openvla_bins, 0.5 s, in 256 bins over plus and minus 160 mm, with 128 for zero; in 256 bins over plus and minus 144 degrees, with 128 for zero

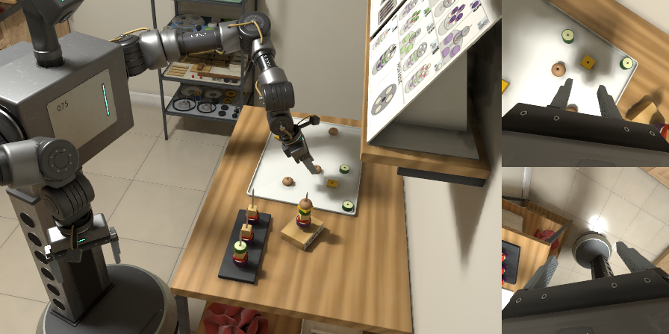R -346 212 1036, -3 77 63, -89 27 -36, 110. L 190 -8 1534, 51 62 59, 11 64 -76, 47. Base. Camera 1053, 3 -77 -63

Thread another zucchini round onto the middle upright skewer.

128 128 128 128 128 128 255 204 108 175 128 125 125 108 128 128 128
